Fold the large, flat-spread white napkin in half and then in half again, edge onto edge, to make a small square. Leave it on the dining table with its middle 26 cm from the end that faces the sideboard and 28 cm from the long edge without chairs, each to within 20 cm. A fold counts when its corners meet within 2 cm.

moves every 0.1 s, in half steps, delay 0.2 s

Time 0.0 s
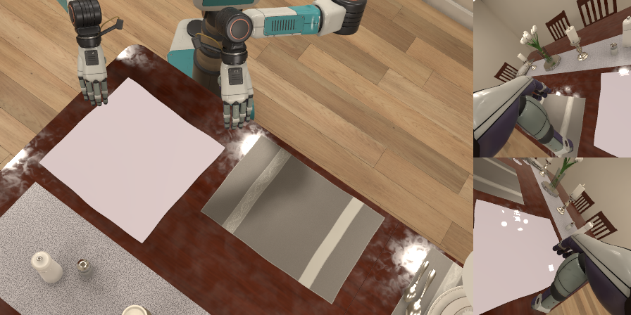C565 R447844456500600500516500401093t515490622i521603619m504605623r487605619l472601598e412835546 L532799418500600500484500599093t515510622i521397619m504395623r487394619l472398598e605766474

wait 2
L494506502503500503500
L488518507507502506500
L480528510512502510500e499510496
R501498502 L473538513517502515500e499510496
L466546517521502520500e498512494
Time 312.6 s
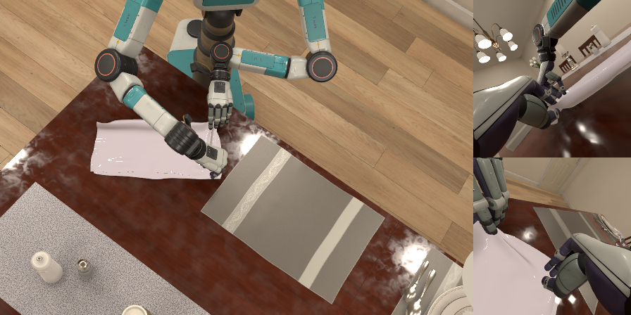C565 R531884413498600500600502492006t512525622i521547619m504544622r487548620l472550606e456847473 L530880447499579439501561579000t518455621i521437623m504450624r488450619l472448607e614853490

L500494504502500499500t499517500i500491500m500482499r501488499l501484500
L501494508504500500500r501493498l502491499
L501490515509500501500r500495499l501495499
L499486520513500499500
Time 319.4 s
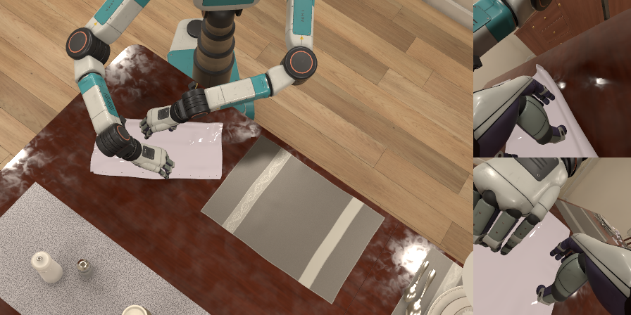C565 R486884412500600500600500499065t515508622i521588623m504588623r487588619l472588605e435841484 L488884444500600500600500499056t515488622i521417623m504417623r487417619l472415606e588826469

hold
Ri500497500m500498500r500498500l500499500 Lt501498500i500498500m501502500r500502500l500502500
Rt500503500i500494500m500495500r500495500l500496501 Lt500495500i500502500m500505500r500505500l500505501
Ri500494500r500495500l500497501 Li500502500m500505500r500505500l500503501
Rt500504500i500494500m500495500r500495500l501500500 Li500501500m500505500r500505500l500499500
Rt500504500i500494500m500495500r500495500l500499500 Li500501500m500505500r500505500l500501500
Ri500494500m500495500r500495500l500497501 Lm500505500r500505500l500504501
Rt500504500i500495500m500495500r500495500l500498501 Lt500497500m500505500r500505500l500503501
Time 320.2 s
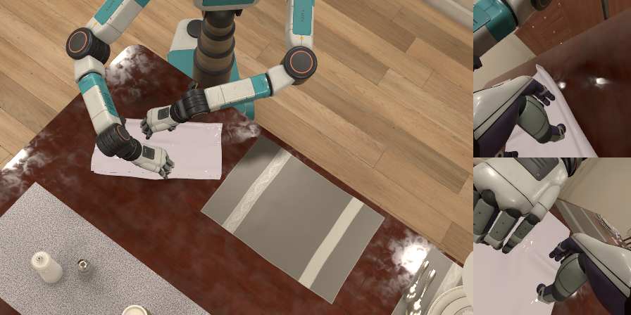C565 R486884412500600500600500499058t515510622i521581623m504584623r487582619l472586605e435841484 L488884444500600500600500499050t515485622i521418623m504422623r487422619l472418606e588826469

Rt500504500i500495500m500495500r500495500 Lt500497500m500505500r500505500
Rt500504500i500496500m500495500r500495500l500497501 Lt501496500m500505500r500505500l501504501
Rt499504500i500496500m500495500r500495500l500496501 Lm500505500r500505500l501505501
Rt499504500i500496500m500496500r500495500l500495501 Lt500495500m500505500r500505500l500505501
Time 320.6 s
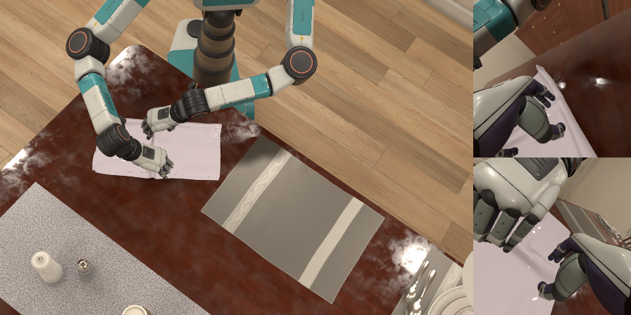C565 R486884412500600500600500499049t515513622i521574623m504579623r487577619l472584606e435841484 L488884444500600500600500499046t514483622i521419623m504427623r487428619l472421607e588826469

Rt500504500i500496500m500496500r500495500l500495501 Lt500495500m500505500r500505500l500505500
Rt500504500i500496500m500496500r500495500l500496501 Lt500495500m500505500r500505500
Rt500505500i500496500m500496500r500495500l500495501 Lt500495500i500496500m500505500r500505500l500503500
Rt500505500i500496500m500496500r500495500l500495500 Lt500495500m500505500r500505500l500505500
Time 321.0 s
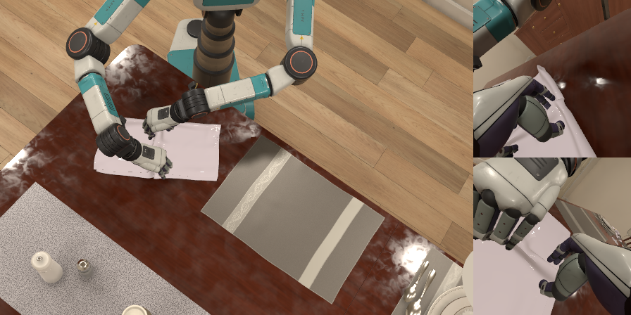C565 R486884412500600500600500499039t515518622i521569623m504574623r487569619l472578607e435841484 L488884444500600500600500499038t515479622i521419623m504433623r487435619l472428608e588826469

Rt500505500i500496499m500496500r500495500l501495500 Lt501495500i500496500m500505500r500505500l500506500
Rt500505500i500495499m500496500r500495500l500496500 Lt501494500i500496500m500505500r500505500l500505500
Rt500505500m500496500r500495500l500494500 Lt501494500m500505500r500505500l500505500
Rt500505500i500499500m500496500r500495500l500494500 Lt500494500m500506500r500505500l500505500
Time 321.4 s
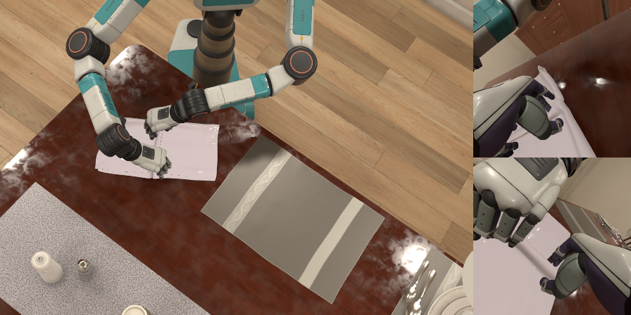C565 R486884412500600500600500499029t515522622i521563623m504569623r487563619l472571608e435841484 L488884444500600500600500499033t514474622i521415623m504439623r487441619l472434608e588826469

Rt500505500m500496500r500495500l500495500 Lt500494500m500506500r500505500l500505500
Rt500505500m500496500r500495500l500495500 Lt500494500m500506500r500505500l500505500
Rt500506500i500499500m500496500r500495500l500496500 Lt501494500m500506500r500505500l500505499
Rt500506500m500496500r500495500l500495500 Lt501494499m500506499l500505499
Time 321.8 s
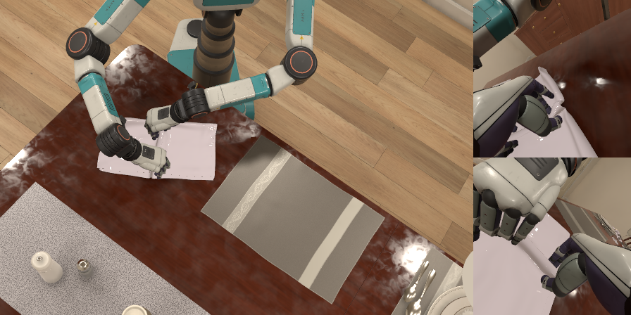C565 R486884412499600500600501499021t515527622i521561622m504565623r487556619l472565608e435841484 L488884444500600500600500499025t514469623i521412623m504445623r487448620l472440608e588826469

Rt500506500m500496500r500495500l500495500 Lt501493499
Rt500506500i500499500m500495500r500496500l500495499 Lt501493499m501502499l501500500
Rt500506500m500495500l501495499 Lt501495498i500501500m501503499r500491500l500491501
Rt500507499i500497499m500495500 Lt501491496i500504500m501505498r500485500l500490501
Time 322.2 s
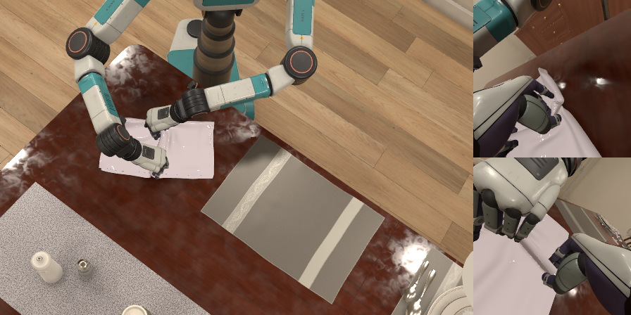C565 R486884412499600500600501499013t515532622i521560622m504560623r487550620l472559608e435841484 L488884444500600500600500499020t514465623i521412623m503450624r487452620l472446607e588826469

Rt500507499i500496499m500495500l500499500 Lt502487494i500506500m501507497
Rt500507500m500494500
R498504501t500507500i500502501m500499500 Lt501489496r500499500
Rt500503499i500502500m500500499l500498500
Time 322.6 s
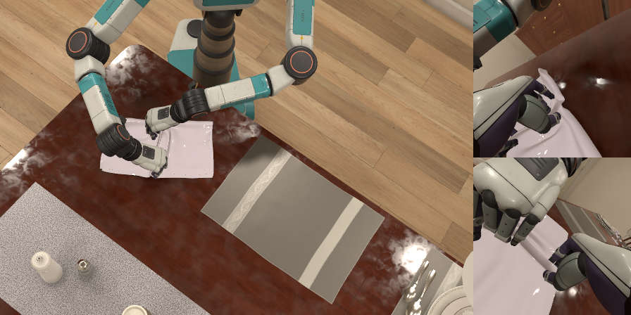C565 R486884412500600500600500499005t515537622i521557622m504555623r487548620l473554607e435841484 L488884444500600500600500499014t515462621i521416623m504450624r487439620l472437608e588826469

Ri500499500l500496499 Lt500491497
Ri501500500
Ri500501500 Ll500501500
Ri500499500
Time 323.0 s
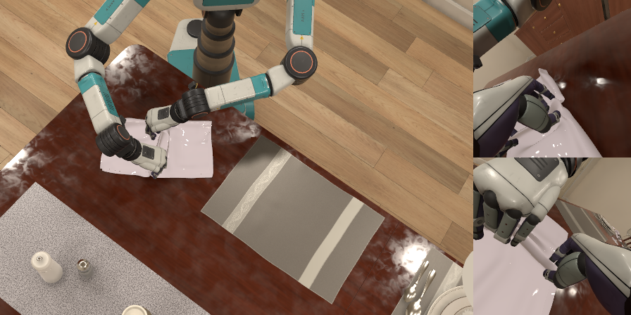C565 R486884412499600500600501499003t515539623i521559622m504555623r487548620l472552607e435840484 L488884444500600500600500499011t516460621i521418623m505450624r487438620l472436608e588826469

Ri500495499 Li500501500
hold
Ri500495499
Ri500495499 Lt500491497
Ri500495498
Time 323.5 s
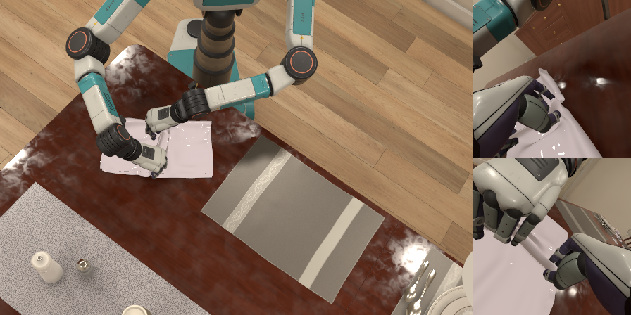C565 R486884412499600500600501499002t515538623i522556621m504555623r487548620l472550606e435841484 L488884444500600500600500499011t517460621i521419623m505450624r487438620l472437608e588826469

Ri500495498
Lr500501500
Ri499505501
hold
Ri499505501
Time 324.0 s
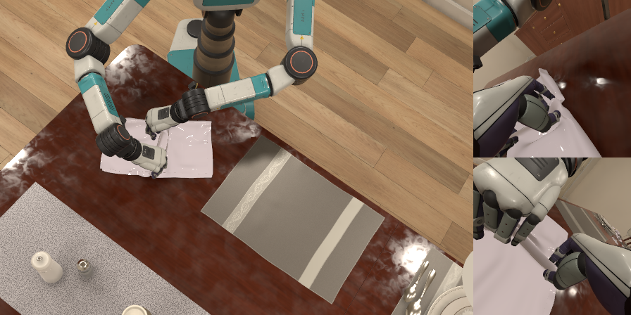C565 R486884412499600500600501499001t515538623i522554621m504554623r487548620l472550606e435841484 L488884444500600500600500499010t517459621i521419623m505449624r487439620l472437608e588826469

hold
Ri500503501
Rt500506498i500503501m500499500r500507500l500506501
Rt501511496i500499500m500498499
Rt501512495i500497499m500497498r500505500
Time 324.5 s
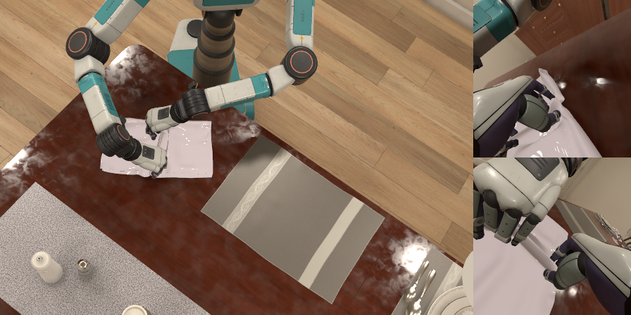C565 R486884412499600500600501499004t515539622i521560622m504554623r487548620l472550606e435841484 L488884444500600500600500499010t517459621i521419623m505449624r487439620l472437608e588826469

Rt501510496m500497499r500501500
hold
hold
hold
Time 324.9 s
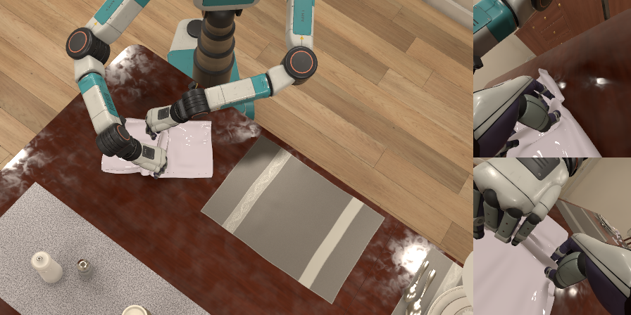C565 R486884412500600500600500499000t516544621i521560622m504554622r487554620l472556607e435841484 L488884444500600500600500499010t517459621i521419623m505449624r487439620l472437608e588826469

hold
hold
hold
hold
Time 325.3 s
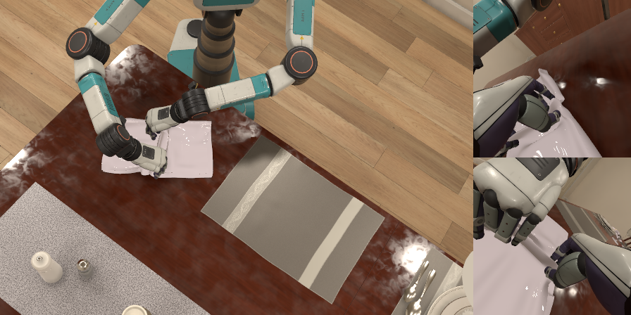C565 R486884412500600500600500499000t516544621i521561622m504554623r487554620l472556607e435841484 L488884444500600500600500499010t517459621i521419623m505449624r487439620l472437608e588826469

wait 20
R500498500 L501500502
R500494500 L501496502
R500492500 L501494502t499491497m500507497
R500488500 L501490502i500501501
R500484500 L501486502l500501500
R500482500 L501482502
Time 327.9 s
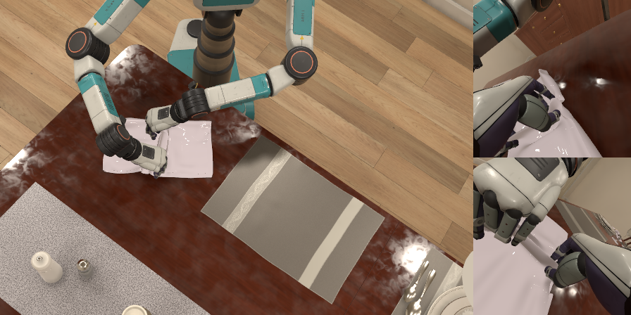C565 R486883412500600500600500499000t516545620i521561622m504554623r487554620l472556607e435840484 L489883444500600500600500499009t517458621i521419623m504449625r487439620l472437608e588825469

R500478500 L501478502
R500474500 L499474503
R500474500 L499474503
R500476500 L500478500
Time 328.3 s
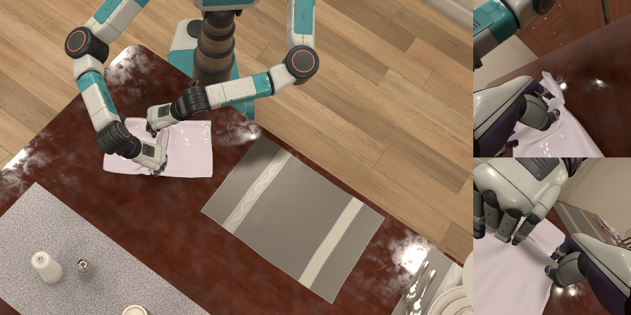C565 R486880412499600500600501499000t517545620i521561622m504554623r487554620l472556607e435839483 L489880444500600500600500499007t517456621i521420624m504448625r487439620l472438608e589823469

R500484500 L500484500
R500490500 L500490500
hold
L501498502
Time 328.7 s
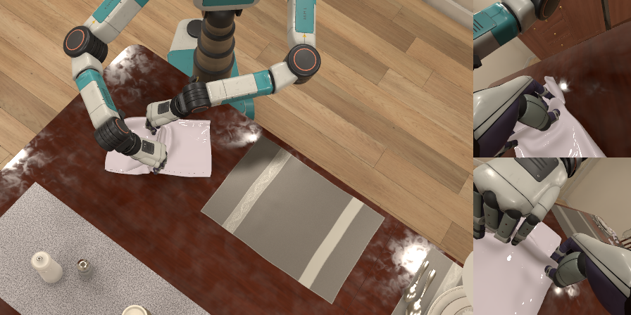C565 R486875412499600500600501499000t517546620i521562622m504554623r487554620l472556607e434838483 L489875444500600500600500499007t517456621i521420624m504448625r487439620l472438608e589821468

hold
hold
R501488502 L500488500
R501474502501500502500 L500474500501500502500
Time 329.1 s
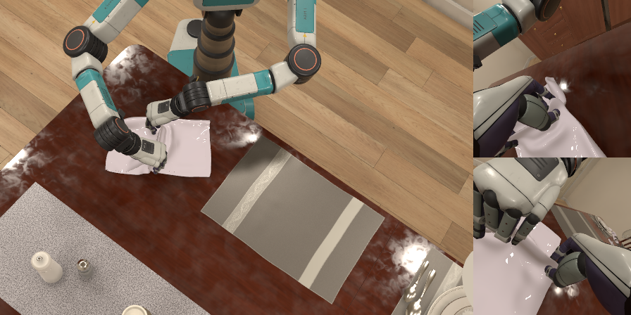C565 R486874412500600500600500499000t517546620i521562622m504554623r487554620l472556607e434837483 L489874444500600500600500499007t517456621i521420624m504448625r487439620l472438608e589821468

R500460500500500504500 L499460503500500504500e509478495
R500452500500500504500 L499452503500500504500
R498444501500500506500 L499444503500500506500
R496442501501500508500 L496442501501500508500
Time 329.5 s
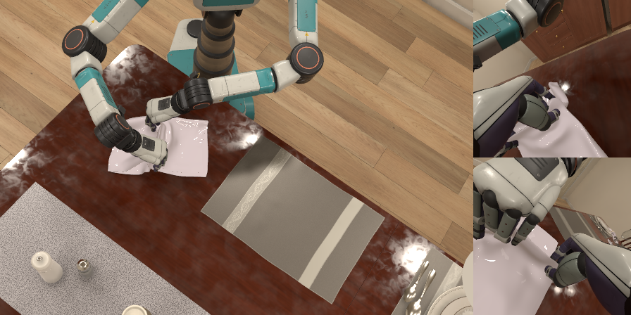C565 R486868411498600500600502499000t517546620i521562622m504554623r487554620l472556607e434836482 L489868444498600500600502499007t517456621i521420624m504449625r487439620l472438608e590818467

R494440500502500510500 L494442500501500508500
R492440501500500511500 L492440501500500511500
R492440501500500511500 L490440502501500513500
R490442502501500513500 L490442502501500515500e506484498
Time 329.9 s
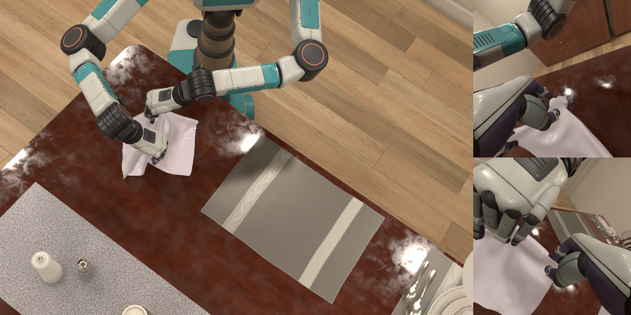C565 R485857412492600500600508499000t517546620i521562622m504554623r487554620l472556607e434830478 L487857444493600500600507499007t517456621i521420624m504449625r487439620l472438608e592814467

R489448500501500515500 L487448501501500515500
R491456499501500515500 L490456502501500513500
R492464501500500511500 L490466502500500511500
R492470501499500509500e495470493 L489470500499500509500
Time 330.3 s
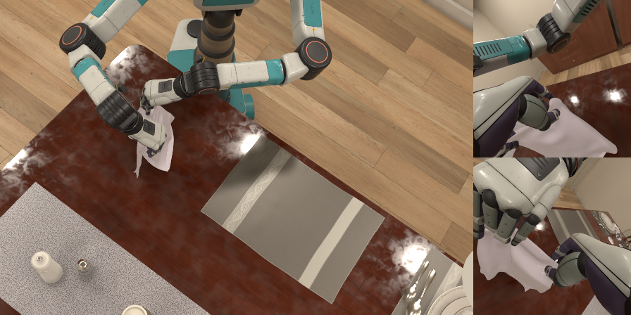C565 R482843412481598501598519499000t517546620i521561622m504554623r487554620l472556607e435824475 L484843444481598501598519499007t517456621i521420624m504449625r487439620l472438608e593811466

R492478501499500509500e492470497 L490478502500500506500
R494484500e495478498 L493484503500500506500
R498492501501500502500e497490499 L496492501
hold
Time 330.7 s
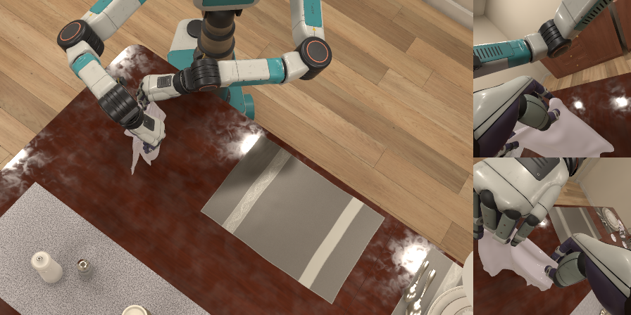C565 R480837412474597500597526499000t517546620i521561622m504554623r487554620l472556607e434818473 L482837444475597501597525498007t517456621i521420624m504449625r487439620l472438608e593811466

hold
hold
hold
hold
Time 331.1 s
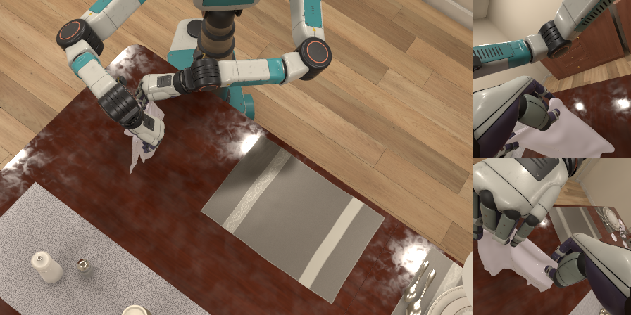C565 R480837412474597500597526499000t517546620i521561622m504554623r487554620l472556607e434817472 L482836444474597501597526498007t517456621i521420624m504449625r487439620l472438608e593811466

L499500503
hold
hold
hold
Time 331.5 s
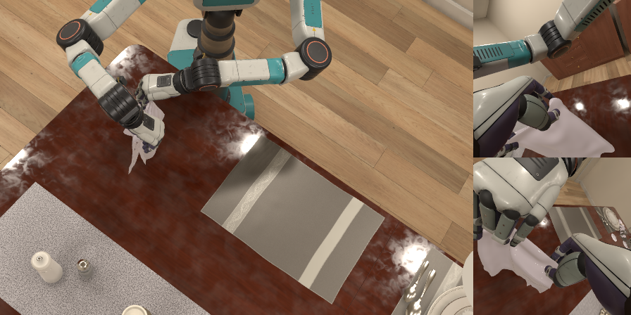C565 R480837412474597500597526499000t517546620i521561622m504554623r487554620l472556607e434817473 L481837444474597501597526498007t517456621i521420624m504449625r487439620l472438608e593811466

hold
hold
hold
hold
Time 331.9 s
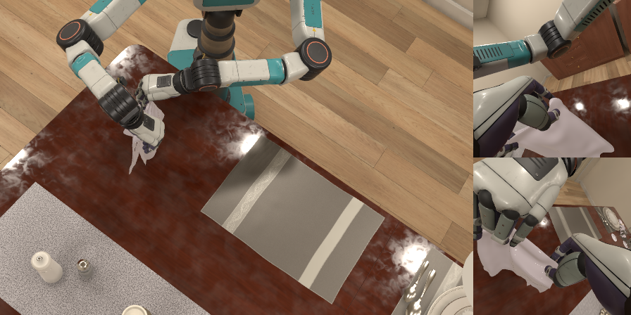C565 R480837412474597501596526499000t517546620i521561622m504554623r487554620l472556607e434817472 L481837444474597501597526498007t517456621i521420624m504449625r487439620l472438608e593811466

L500500500
L502500499
hold
hold
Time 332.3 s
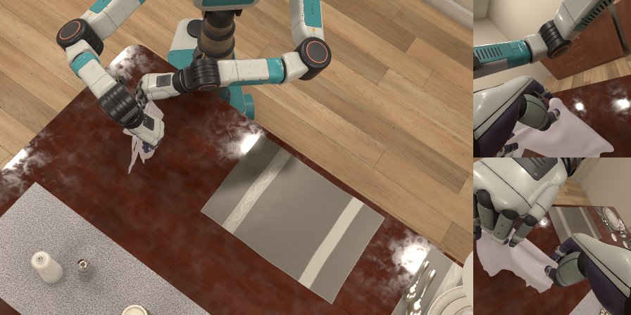C565 R480837412474597500597526499000t517546620i521562622m504554623r487554620l472556607e434817473 L481837444474597501597526498007t517456621i521420624m504449625r487439620l472438608e593811466

hold
R499498503
hold
hold
